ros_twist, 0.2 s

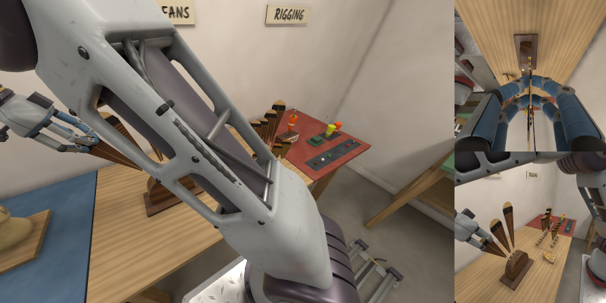R 752 308 337, 1 -50 -87, 100 0 1, 0, tips 19 -4 145, 18 6 146, -18 5 145, -18 -6 145. Base. Camera 276 147 590, 65 -38 -65, -51 -86 0

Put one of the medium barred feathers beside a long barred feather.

twist: {linear: {x: 0.000, y: -0.011, z: -0.019}, angular: {x: 0.00, y: 0.00, z: 0.00}}
gripper: {position: 0.000}
thumb: {thumb_x: 0.000, thumb_y: 0.000, thumb_z: 0.000}
index: {index_x: 0.000, index_y: 0.000, index_z: 0.000}
middle: {middle_x: 0.000, middle_y: 0.000, middle_z: 0.000}
ring: {ring_x: 0.000, ring_y: 0.000, ring_z: 0.000}
cmd_vel: {linear: {x: 0.000, y: 0.000}, angular: {z: 0.00}}
